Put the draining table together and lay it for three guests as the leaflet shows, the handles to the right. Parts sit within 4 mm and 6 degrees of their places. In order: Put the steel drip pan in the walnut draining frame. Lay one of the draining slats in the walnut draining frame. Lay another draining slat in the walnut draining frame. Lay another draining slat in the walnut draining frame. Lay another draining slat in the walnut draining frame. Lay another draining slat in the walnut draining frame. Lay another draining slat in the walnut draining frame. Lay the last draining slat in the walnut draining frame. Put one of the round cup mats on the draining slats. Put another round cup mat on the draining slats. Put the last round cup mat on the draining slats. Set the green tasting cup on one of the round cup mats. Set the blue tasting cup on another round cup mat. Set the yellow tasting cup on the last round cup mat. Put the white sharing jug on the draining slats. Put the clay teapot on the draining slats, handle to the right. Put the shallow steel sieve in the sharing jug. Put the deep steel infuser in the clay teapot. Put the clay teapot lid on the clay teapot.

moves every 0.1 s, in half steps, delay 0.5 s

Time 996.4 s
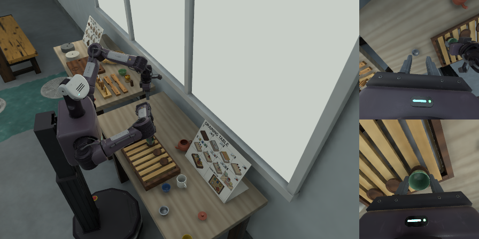C543 R452841557500600500481500598052e457742489 L448785606500600500502500400037e375709618

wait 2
R500480497
R500460494
R502450486501502499500
R508452470501506501508
R519468439501512501500
R530486412500516500500
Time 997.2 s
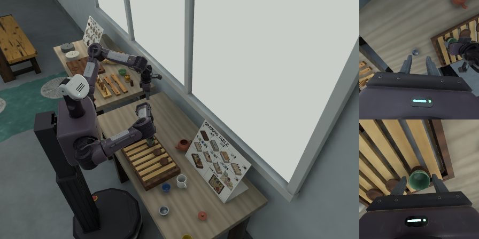C543 R452841557500600500481500598068e457742489 L448785606500600500502500400037e375709618

R536496396500518500500e526490411
R537498391500520500500
R537498389499520501500
R539500390499520501500
R539502390500520500500
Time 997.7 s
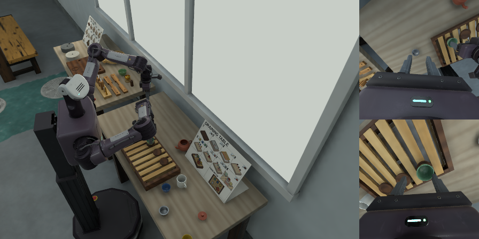C543 R454830550500600501486499599068e461736480 L448785606500600500502500400037e375709618

R537504389500520500500e490502400
R536508390499520499500e483502408
R537512391499520499500e479510412
R537520391500518500500e474514415
R536528396499518501500
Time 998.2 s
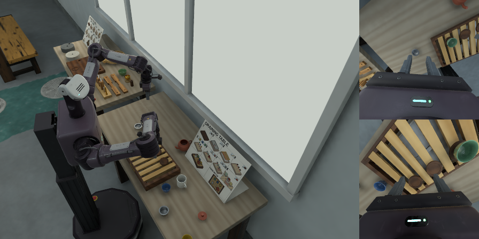C543 R465830521500600501504499600076e466735451 L448785606500600500502500400037e375709618

R529538413500516500500
R522544434500512500500
R513542458499508499500
R506532481499504499500
R501522493
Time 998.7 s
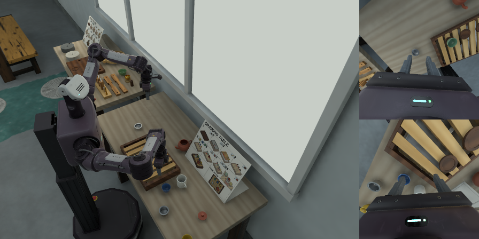C543 R476833491500600501523499597076e461737424 L448785606500600500502500400037e375709618

R500512497
R499506499
hold
R497498500
hold
